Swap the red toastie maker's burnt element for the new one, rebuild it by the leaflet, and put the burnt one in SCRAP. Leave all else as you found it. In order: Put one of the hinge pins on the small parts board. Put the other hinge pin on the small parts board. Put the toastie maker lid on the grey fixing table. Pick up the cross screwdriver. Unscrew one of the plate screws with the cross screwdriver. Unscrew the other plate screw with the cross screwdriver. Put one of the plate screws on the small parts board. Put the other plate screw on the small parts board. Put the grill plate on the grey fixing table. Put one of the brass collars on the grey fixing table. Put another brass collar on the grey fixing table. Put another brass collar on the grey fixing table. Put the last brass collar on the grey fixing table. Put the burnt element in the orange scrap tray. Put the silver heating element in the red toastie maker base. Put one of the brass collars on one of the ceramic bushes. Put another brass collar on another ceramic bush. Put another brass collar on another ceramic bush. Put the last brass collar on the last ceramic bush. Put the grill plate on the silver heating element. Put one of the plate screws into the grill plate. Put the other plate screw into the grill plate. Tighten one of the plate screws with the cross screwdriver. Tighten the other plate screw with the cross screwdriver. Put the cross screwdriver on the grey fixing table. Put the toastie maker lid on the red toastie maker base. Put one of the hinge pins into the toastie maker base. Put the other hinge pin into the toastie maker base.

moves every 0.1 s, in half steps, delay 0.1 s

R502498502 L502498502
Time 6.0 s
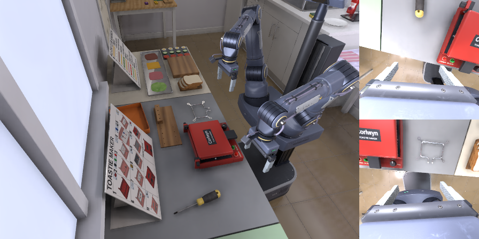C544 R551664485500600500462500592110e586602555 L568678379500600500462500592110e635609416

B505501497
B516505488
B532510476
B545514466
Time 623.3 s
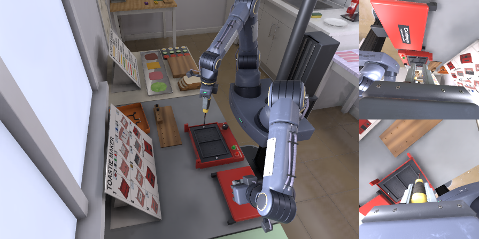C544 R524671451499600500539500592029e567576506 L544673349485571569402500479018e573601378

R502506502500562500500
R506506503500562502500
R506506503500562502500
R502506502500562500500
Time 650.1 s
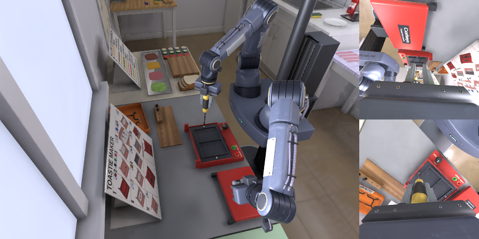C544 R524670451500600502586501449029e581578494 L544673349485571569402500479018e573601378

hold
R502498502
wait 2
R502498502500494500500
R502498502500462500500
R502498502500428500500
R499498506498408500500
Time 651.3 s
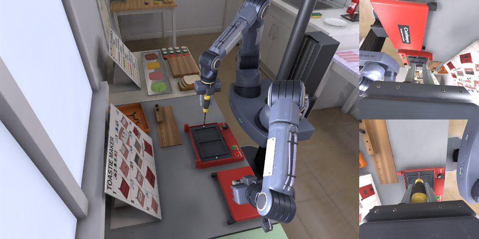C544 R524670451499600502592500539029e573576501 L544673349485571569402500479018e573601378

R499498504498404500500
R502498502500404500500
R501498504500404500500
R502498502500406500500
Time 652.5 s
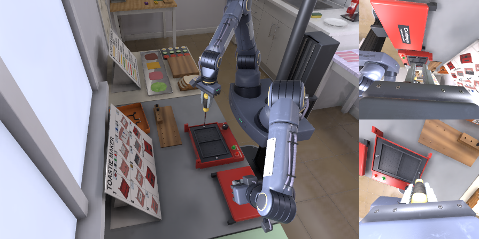C544 R524670451499600499423500564029e557577514 L544673349485571569402500479018e573601378

R502498502500404500500
R501498504498404500500
R501498504498406500500
R502498502500404500500
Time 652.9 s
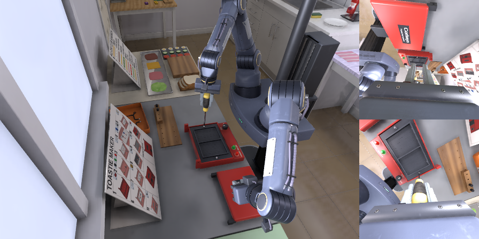C544 R524670452500600498400500501029e552578518 L544673349485571569402500479018e573601378

R502498502500404500500
R502500502500406500500
R502500502500404500500e481510505
R502498500500404500500
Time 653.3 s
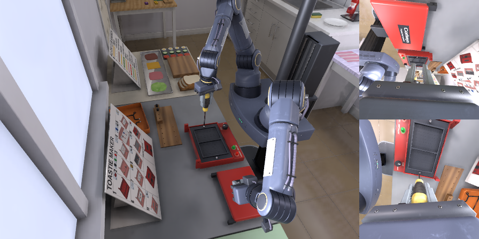C544 R524670452502600499422501437029e547580520 L544673349485571569402500479018e573601378

R502498500500410500500
R502498502500442500500
hold
R503498505498496502500
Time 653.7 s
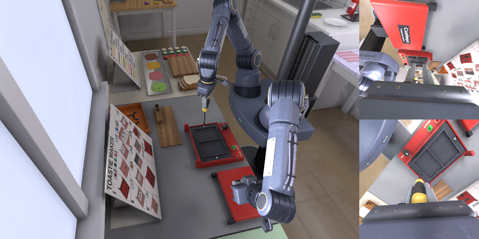C544 R524670451502600500455501411029e545582521 L544673349485571569402500479018e573601378

hold
R502498502500500500500
hold
hold
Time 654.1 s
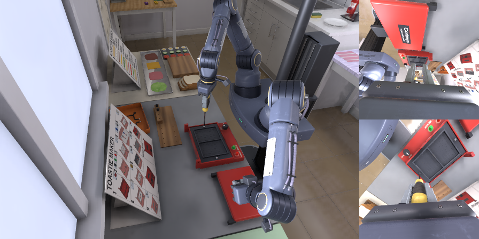C544 R524670451502600500455500411029e545582521 L544673349485571569402500479018e573601378

hold
hold
hold
hold
hold
R499500504
hold
hold
R502498502
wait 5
R502498500
hold
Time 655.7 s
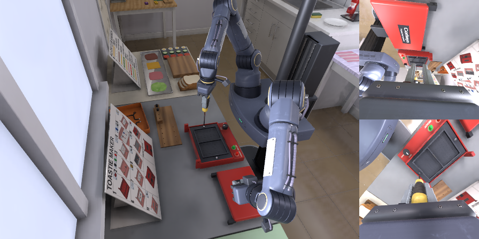C544 R524670451502600500455500411029e545582521 L544673349485571569402500479018e573601378

R502498502
hold
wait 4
R502502502
R502504502
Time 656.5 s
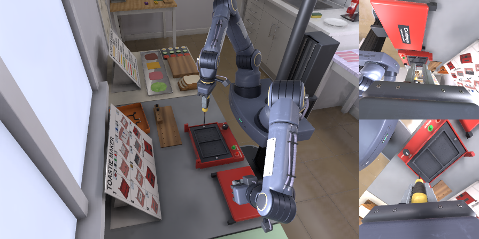C544 R524670451502600500455500411029e545582521 L544673349485571569402500479018e573601378

R502504502
R502502502
R502504502
R502504502
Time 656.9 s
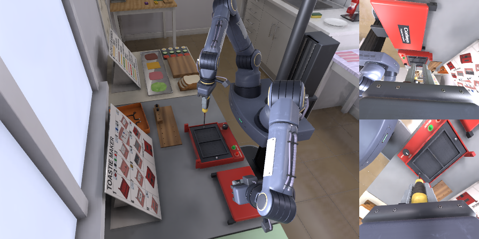C544 R524671451502600500455500411029e544582520 L544673349485571569402500479018e573601378

R502504502
hold
hold
hold
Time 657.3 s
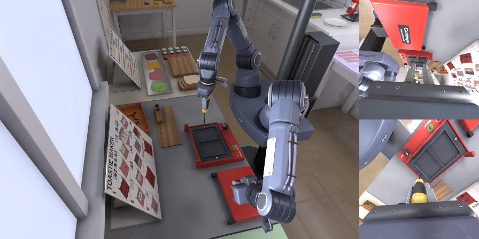C544 R524672451502600500455500411029e544582520 L544673349485571569402500479018e573601378

hold
R502504502
R502506502
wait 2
R502506502500512500500
R502506502500536500500
R502506502500554500500
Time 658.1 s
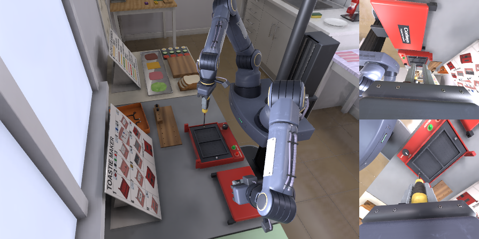C544 R524672451502600500450501413029e545582520 L544673349485571569402500479018e573601378

R501506506498560500500
R501506506498562500500
R502506502500562500500
R502506500502564500500
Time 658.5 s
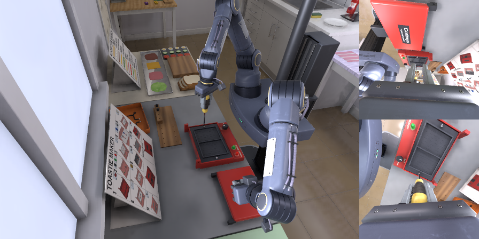C544 R524672451501600498419500441029e548580519 L544673349485571569402500479018e573601378

R502506502500562500500
R502506502500562500500
R502506502500562500500
R502506502500564500500
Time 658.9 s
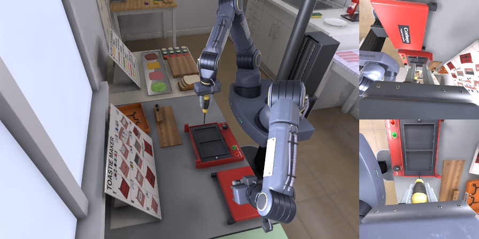C544 R524672451501600499402500481029e551579517 L544673349485571569402500479018e573601378

R502506502500564500500
R502506502500562500500
R502506502500562500500
R501506506498562500500
